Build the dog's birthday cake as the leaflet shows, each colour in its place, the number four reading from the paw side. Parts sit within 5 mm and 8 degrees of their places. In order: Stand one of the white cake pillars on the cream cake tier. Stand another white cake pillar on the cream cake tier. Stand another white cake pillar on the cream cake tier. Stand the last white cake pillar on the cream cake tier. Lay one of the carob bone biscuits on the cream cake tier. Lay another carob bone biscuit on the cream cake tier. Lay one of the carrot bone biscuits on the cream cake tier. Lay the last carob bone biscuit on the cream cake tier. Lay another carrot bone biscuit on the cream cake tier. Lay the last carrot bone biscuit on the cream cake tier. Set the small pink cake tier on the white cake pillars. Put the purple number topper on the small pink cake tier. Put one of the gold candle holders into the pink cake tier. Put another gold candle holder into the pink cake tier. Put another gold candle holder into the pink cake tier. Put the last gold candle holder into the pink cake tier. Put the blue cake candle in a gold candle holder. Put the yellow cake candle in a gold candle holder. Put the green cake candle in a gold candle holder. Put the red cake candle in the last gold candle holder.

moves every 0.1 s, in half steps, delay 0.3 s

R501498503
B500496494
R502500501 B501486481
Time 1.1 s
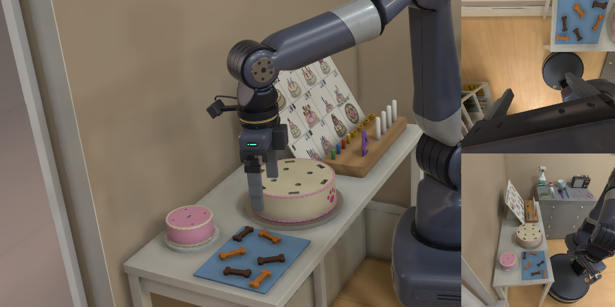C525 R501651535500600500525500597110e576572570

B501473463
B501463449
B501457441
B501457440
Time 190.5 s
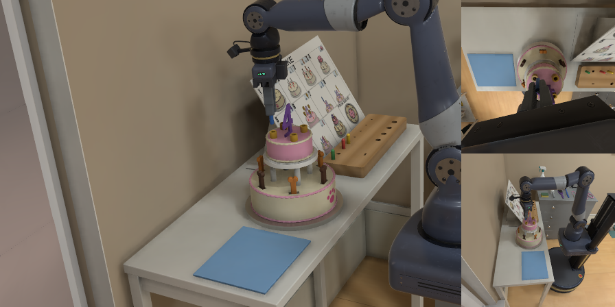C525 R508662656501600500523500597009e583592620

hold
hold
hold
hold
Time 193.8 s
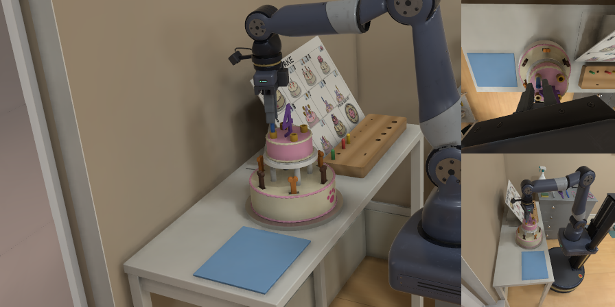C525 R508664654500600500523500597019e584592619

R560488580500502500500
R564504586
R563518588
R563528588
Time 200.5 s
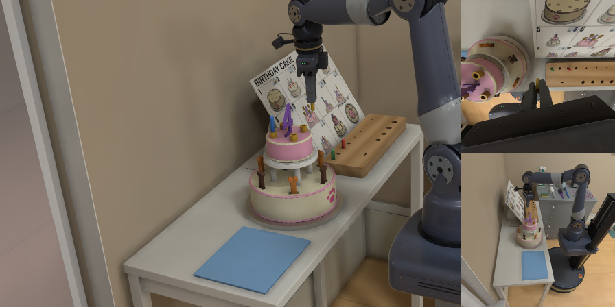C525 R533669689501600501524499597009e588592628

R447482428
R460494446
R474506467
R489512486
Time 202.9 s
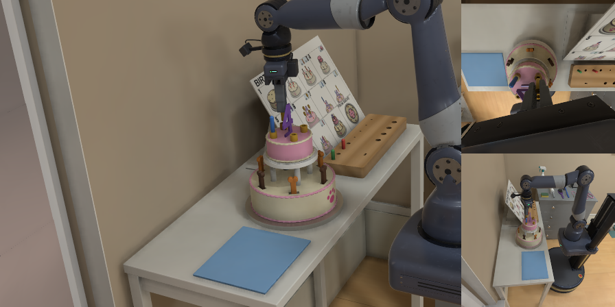C525 R515665665501600500524500597009e585592621

R502512501
R503512499
R502510501
hold
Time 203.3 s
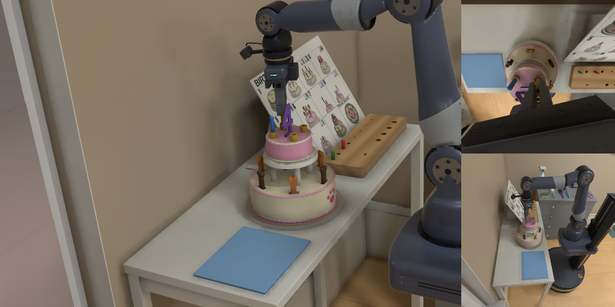C525 R514667665500600500524500597009e585592621

hold
hold
R501502498500500500510
hold
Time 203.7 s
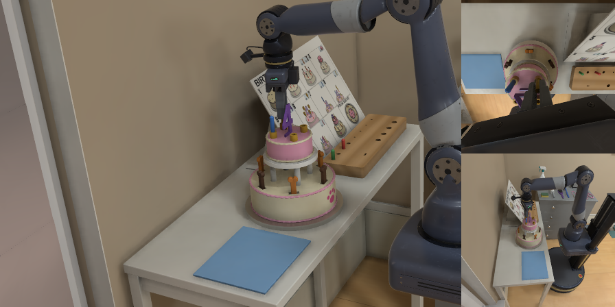C525 R514669665500600500524500597009e585592621

hold
R502498501
hold
hold
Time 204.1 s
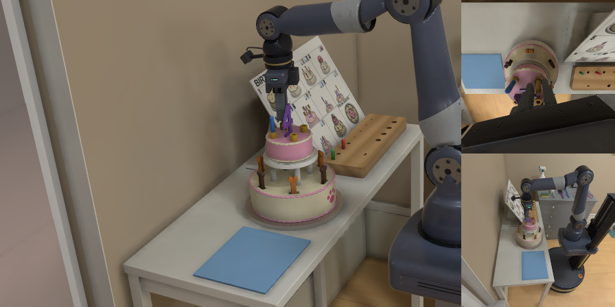C525 R514669665500600500524500597019e585592621

hold
R502476501
R504454502
R508450506
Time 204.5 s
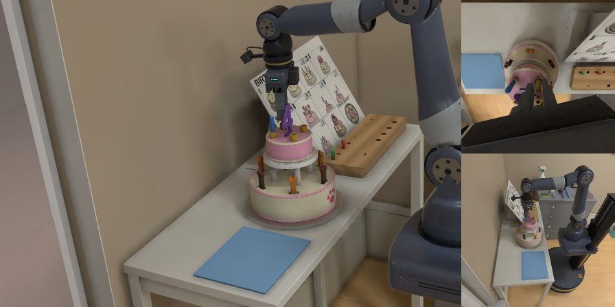C525 R514669665500600500524500597019e585592621

R515462514
R530482533
R547504553500500500503
R558528567
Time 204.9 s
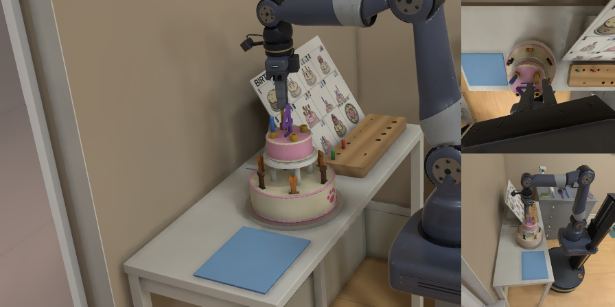C525 R515661666500600500524500597019e586592621

R561546569
R560558568500502500500
R557566565
R552572560
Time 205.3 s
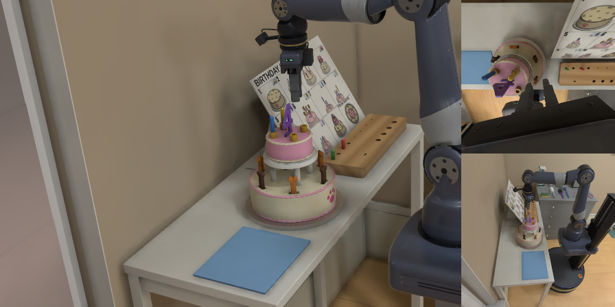C525 R526663678499600500524500597022e589591622

R551578555
R544582549
R539586542501502498500
R531588531
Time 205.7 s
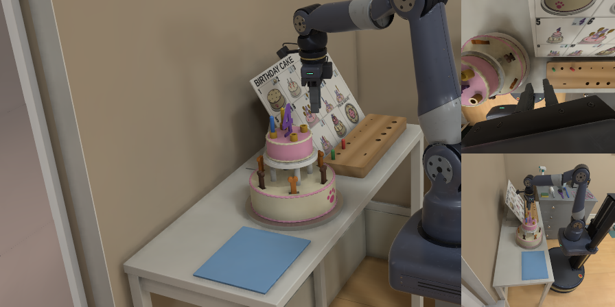C525 R538678692499600499525501597022e588592628

R523586521
R514570512
R506548505
R502528501
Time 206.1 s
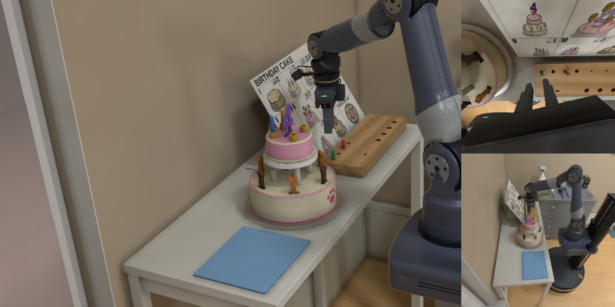C525 R546698700500600499525501597022e586596638

R500514500
R501504498
hold
hold
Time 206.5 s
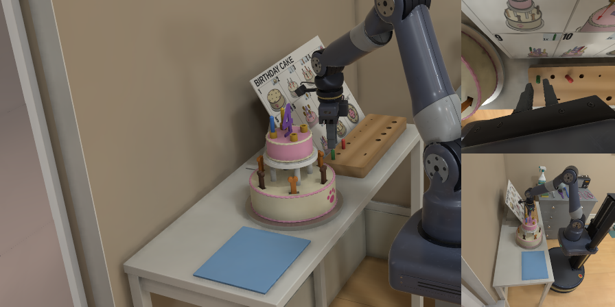C525 R547707701500600500525500597022e583598643

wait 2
R502518501
R503536499
R501536498
R500524500
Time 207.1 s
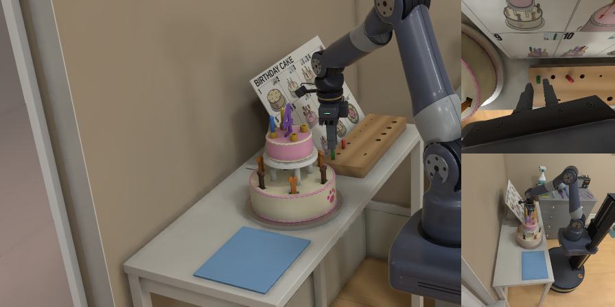C525 R547708701500600500525500597022e583598644

R500514500
R500508500502500501486
R500504500
hold
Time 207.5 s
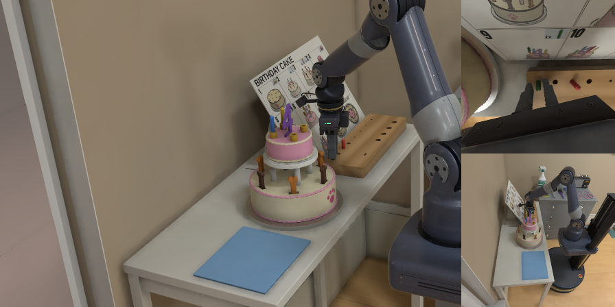C525 R547715701500600500525500597022e581601647

hold
hold
hold
hold
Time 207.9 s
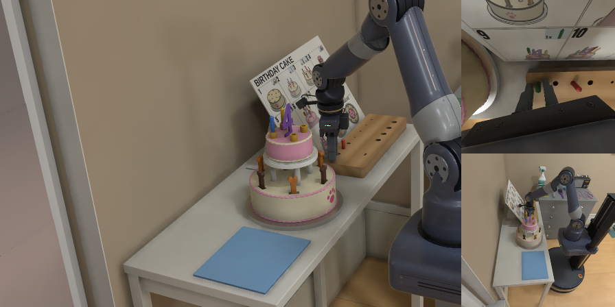C525 R547716701500600500525500597022e580601647

hold
R501480498
R501456498
R503430490
R506418479
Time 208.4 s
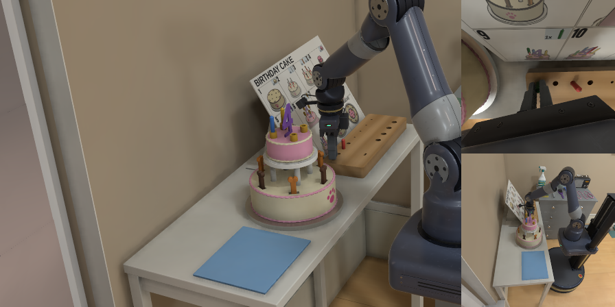C525 R547716701500600500525500597009e580601647

R509414460
R509422442
R508428430
R505432424
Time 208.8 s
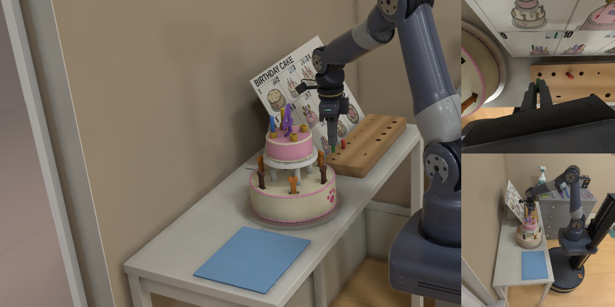C525 R547702699500600501525499597009e585596639

R498438420498498499500
R492442418
R486446417
R476448418
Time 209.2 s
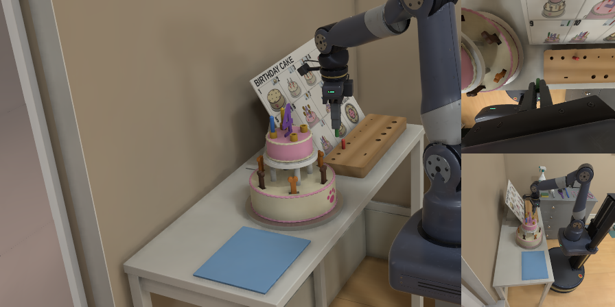C525 R549686685500600501525499597009e594591623

R464452421
R453454425497498501500
R441458430
R431462438
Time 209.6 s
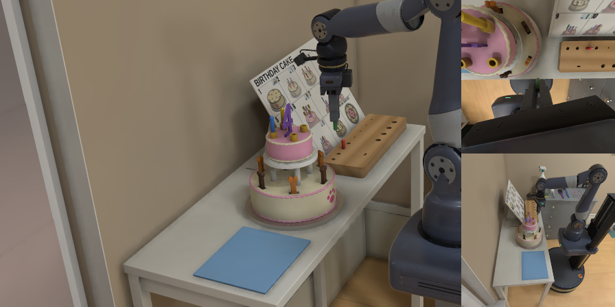C525 R545674667500600501525499597009e603589610

R423470452
R422482467
R437496482
R461508494
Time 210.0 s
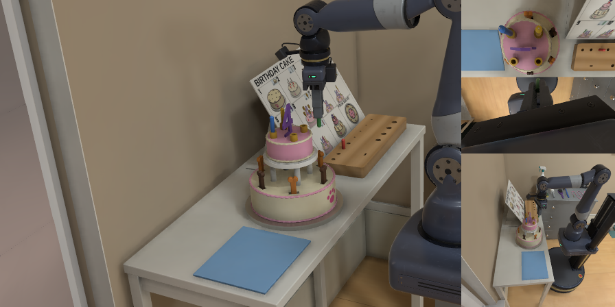C525 R533664651500600501524499597009e604589609

R483512498
R496510500
hold
R502502501
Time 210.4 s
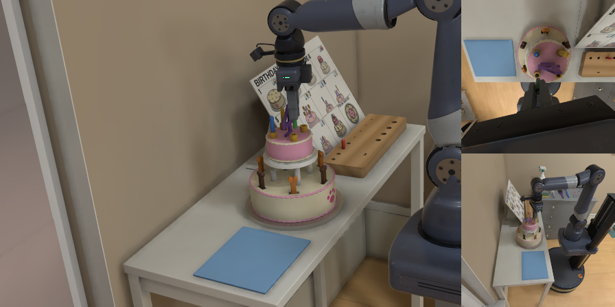C525 R520663647500600500524500597009e596589613

hold
hold
hold
hold
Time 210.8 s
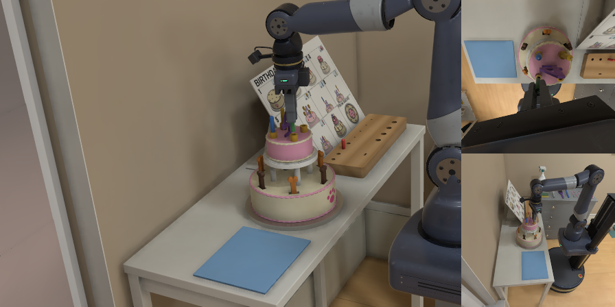C525 R519664647500600500524500597009e595589613

hold
R502504501
R502508501
R502510501
R502508501
R502510501
R502512501
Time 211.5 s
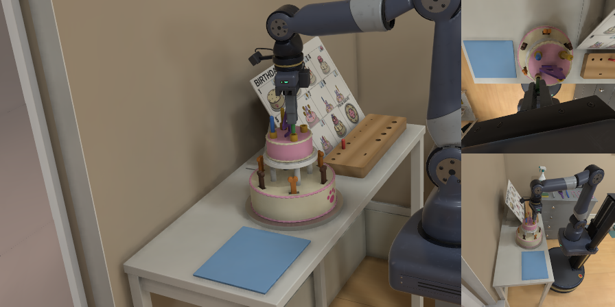C525 R519665647500600500524500597009e595589613

R502512501
R500510500
hold
hold
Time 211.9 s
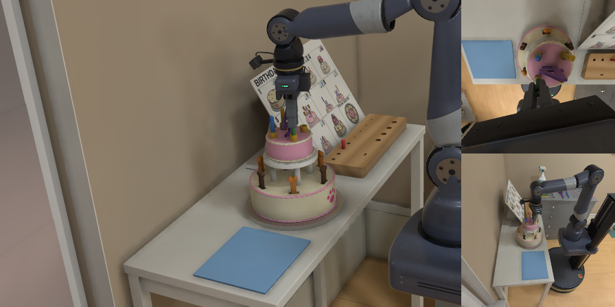C525 R520668647500600500524500597009e595590613

hold
R502502501500500500510
hold
hold
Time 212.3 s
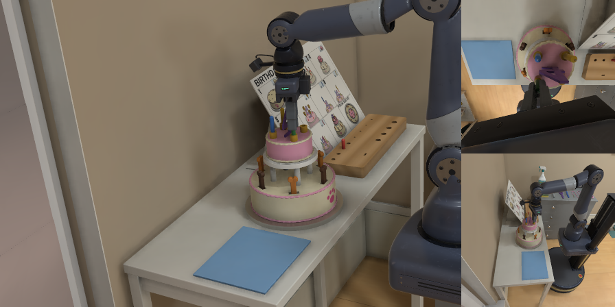C525 R519669647500600500524500597009e595590613

hold
hold
hold
R500476500
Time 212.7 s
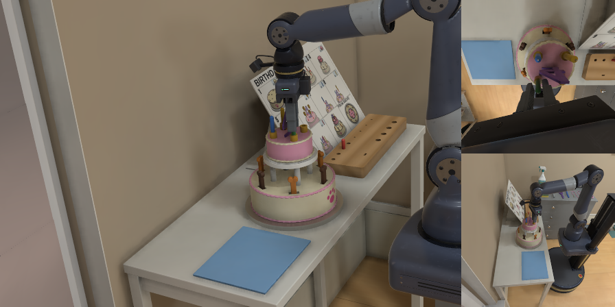C525 R520669647500600500524500597019e595590613

R501454503
R504440509
R511434519500500500503
R520446539
R532464561
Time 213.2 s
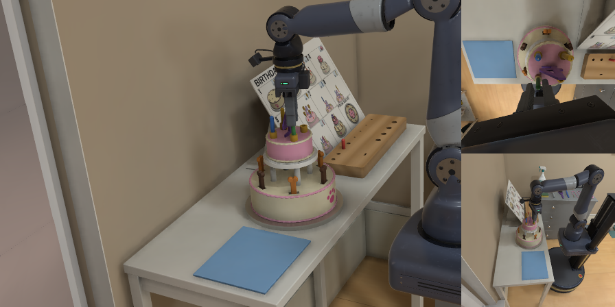C525 R519664647500600500524500597019e595589613

R541486579
R545504588
R547520589
R545530588
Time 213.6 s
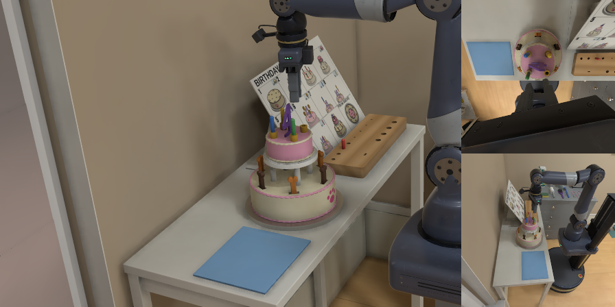C525 R524653655500600500524500597022e597589613

R545540588
R543546583501502498500
R544550581
R543552580
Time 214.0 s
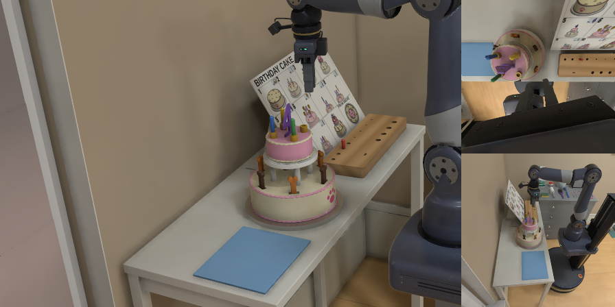C525 R534656674499600499524501597022e596590617

R539558578
R535562574
R535570569
R533574564
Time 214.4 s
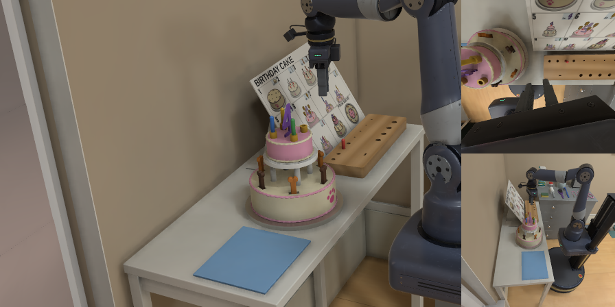C525 R543667692500600499525501597022e592591626

R528580555502502501500
R525586548
R521588538
R514582525
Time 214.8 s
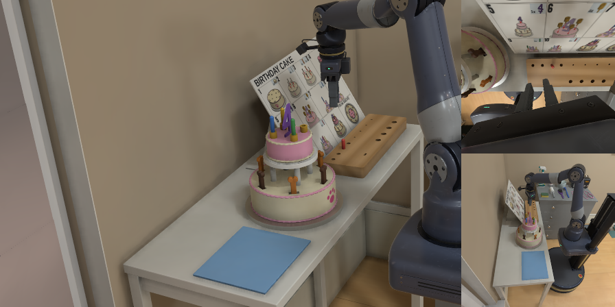C525 R551682707500600499524501597022e589595638

R509566513
R506544505
R503526499
R501514498
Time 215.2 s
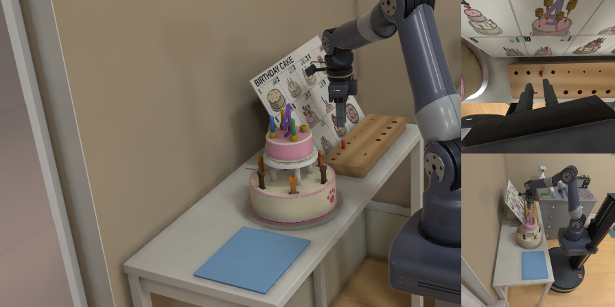C525 R555701716500600499525501597022e586600649

R500504500
hold
hold
hold
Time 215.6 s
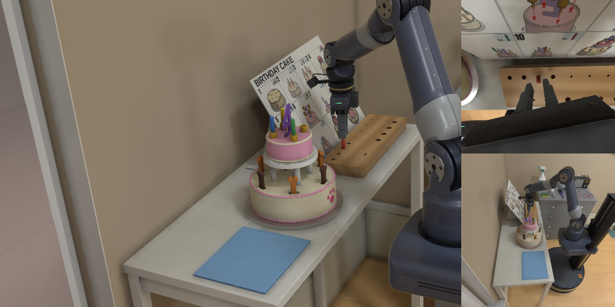C525 R556708717500600500525500597022e585602652

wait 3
R499500497
hold
R501498498
hold
hold
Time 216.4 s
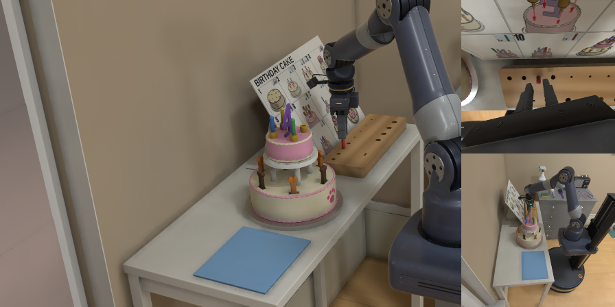C525 R556708717500600500525500597022e585602652

R502518501
R502534501
R500536500
R500526500
R501514498
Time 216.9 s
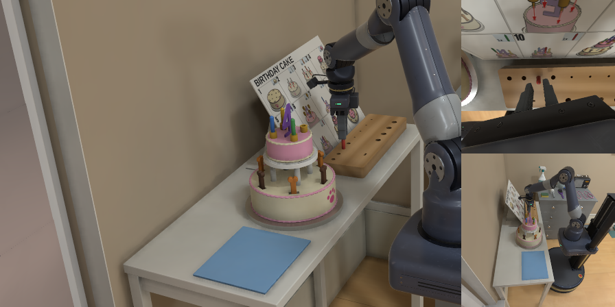C525 R556708717500600500525500597022e585603653

R501508498500500500486
hold
R500502500
hold
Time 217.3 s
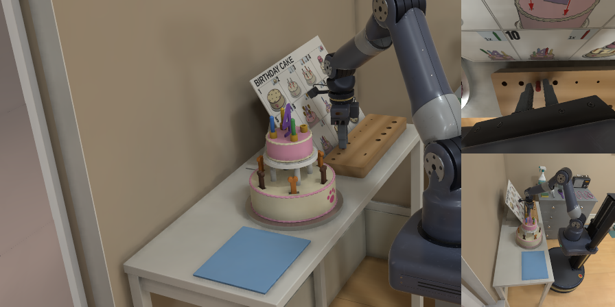C525 R556715717500600500525500597022e583605656

hold
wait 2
R501476498
R501448498
R496420491
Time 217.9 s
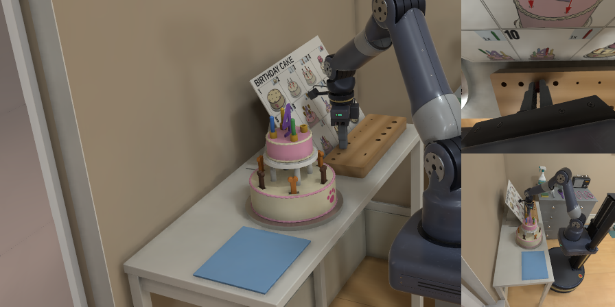C525 R556716717500600500525500597009e583605656

R490406479
R485402463
R477408448
R470418435
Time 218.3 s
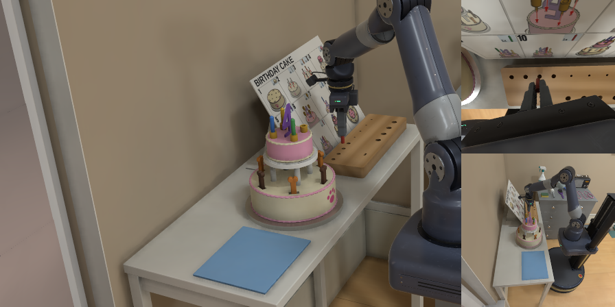C525 R555703715500600500525500597009e585602651

R465426426500498500500
R463434423
R461438418
R457444416498498499500
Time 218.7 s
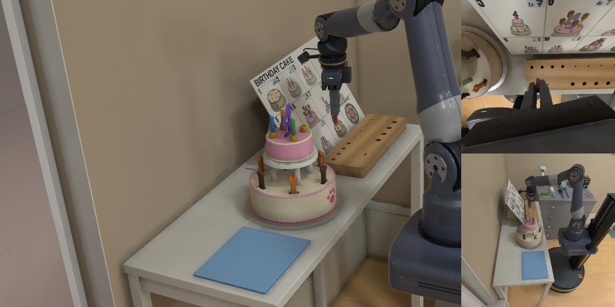C525 R549684704500600500525500597009e589595637

R456450415
R455456412
R455460408
R455468408
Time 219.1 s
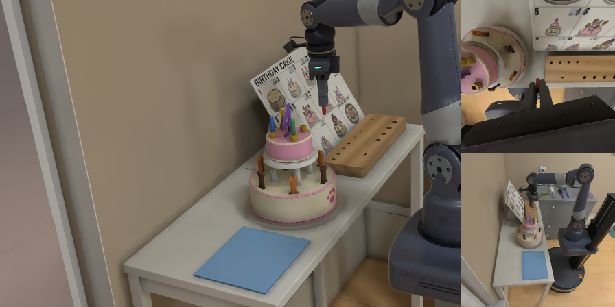C525 R541672688500600501524499597009e592591624

R457476413
R466490434
R479504458
R490512479
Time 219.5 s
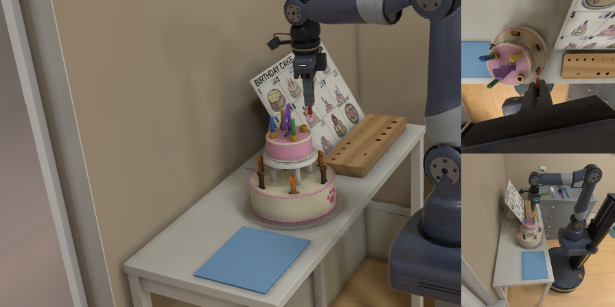C525 R530663666500600501524499597009e596590616

R496510496
R499506502
hold
hold
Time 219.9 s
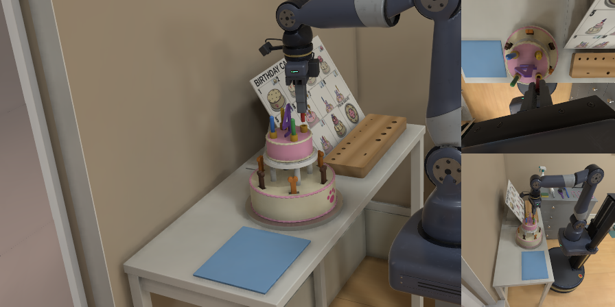C525 R526663658500600500524500597009e597589614

hold
hold
hold
R502500501
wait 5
R502506501
R504510502
R504510502
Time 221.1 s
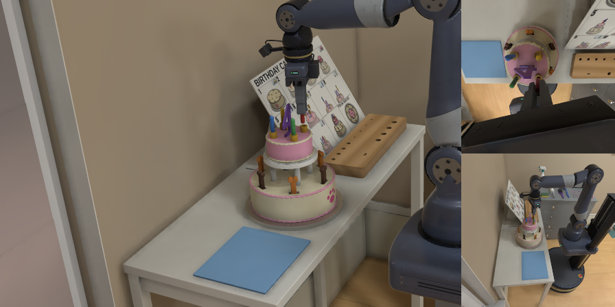C525 R526664658500600500524500597009e596589614

R502510501
R502512501
R503512499
R503512499
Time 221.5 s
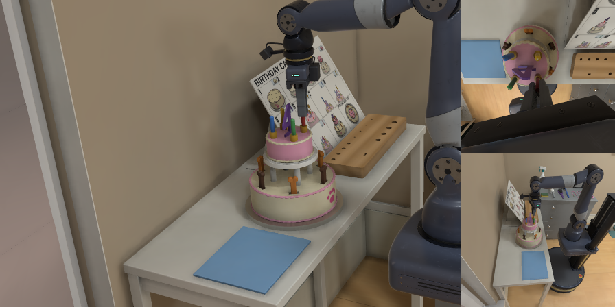C525 R526666658500600500524500597009e596589614

R500510500
hold
hold
R502502501500500500510
